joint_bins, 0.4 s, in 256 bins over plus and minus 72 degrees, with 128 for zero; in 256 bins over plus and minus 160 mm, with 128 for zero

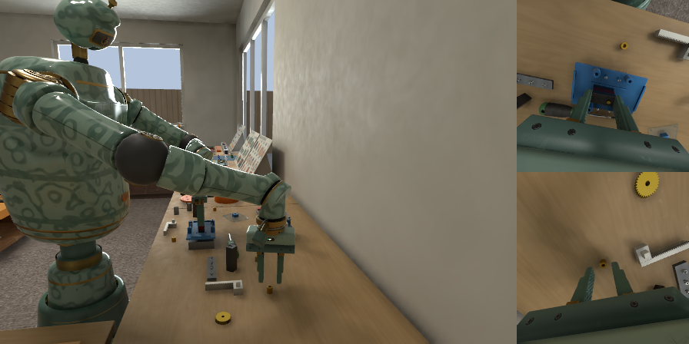R joints 74 35 -89 64 103 -84 -23, 559 -279 822, 0 0 -100, -98 20 0, 32. L joints 64 18 -84 105 96 -114 -56, 374 26 862, 1 0 -100, -4 100 0, 39. Torso joints 353. Base. Camera 455 -958 1216, 11 97 -20, 99 -11 1

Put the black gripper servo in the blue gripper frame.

128 128 128 128 128 128 128 74 124 127 128 125 122 131 124 66 128 128 128 128
